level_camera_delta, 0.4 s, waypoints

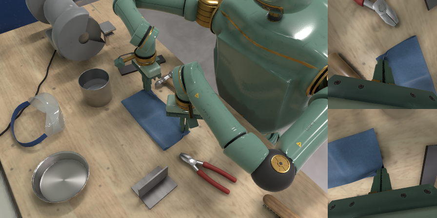R -59 720 689, -1 100 0, -55 0 84, 1. L 64 724 520, 0 100 0, -99 0 11, 3. Camera 747, 0 78 63, 100 0 0

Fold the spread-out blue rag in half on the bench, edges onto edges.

R498503503500456500499 L501503501500500500501
